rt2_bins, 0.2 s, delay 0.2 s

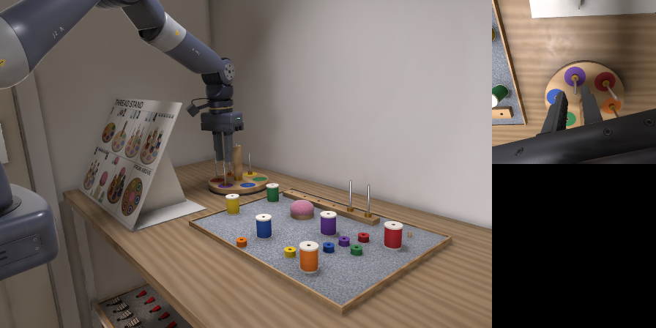R 661 75 102, 1 0 -100, -9 100 0, 22. Base. Camera -19 -650 333, 70 67 -25, 68 -73 -5

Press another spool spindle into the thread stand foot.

0 130 97 134 128 126 120 204 128 128 128
